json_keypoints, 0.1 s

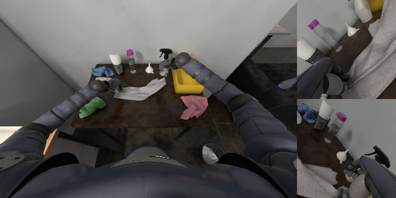R 639 -100 813, 8 3 -100, 90 42 9, 40, tips 15 20 125, 21 74 126, 4 74 125, -13 75 122, -28 77 109. L 581 211 708, 13 -6 -99, -92 36 -14, 0, tips 14 -40 125, 20 -49 125, 4 -49 126, -13 -47 122, -28 -49 109. Base. Head 0 57. Camera 120 0 1300, 54 0 -84, 0 -100 0
{"right": {"points": [629.5, -104.0, 932.5, 612.5, -112.3, 810.3, 666.4, -87.4, 815.6], "thumb": [15.3, 19.5, 124.7], "index": [20.6, 74.1, 125.8], "middle": [4.0, 74.2, 125.5], "ring": [-12.6, 75.0, 121.7], "little": [-27.6, 76.7, 108.8]}, "left": {"points": [565.3, 218.0, 826.4, 571.5, 214.9, 706.2, 590.0, 207.7, 709.0], "thumb": [14.0, -39.7, 125.4], "index": [20.5, -48.8, 125.1], "middle": [4.3, -48.6, 126.1], "ring": [-12.6, -46.7, 121.9], "little": [-28.0, -49.3, 109.4]}, "base": [0.0, 0.0, 0.000], "head": [0.002, 1.001]}

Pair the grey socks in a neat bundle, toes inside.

{"right": {"points": [629.2, -104.0, 932.7, 612.0, -112.5, 810.5, 666.4, -87.4, 815.9], "thumb": [14.6, 19.4, 124.9], "middle": [4.0, 73.9, 125.5], "ring": [-12.6, 74.3, 121.7], "little": [-27.4, 76.0, 109.6]}, "left": {"points": [565.3, 218.7, 834.3, 571.6, 215.9, 714.0, 590.1, 208.8, 716.8], "thumb": [16.7, -58.6, 118.7], "index": [19.7, -40.2, 121.9], "middle": [4.8, -43.2, 123.7], "ring": [-12.6, -46.6, 122.0], "little": [-27.8, -49.9, 109.4]}}
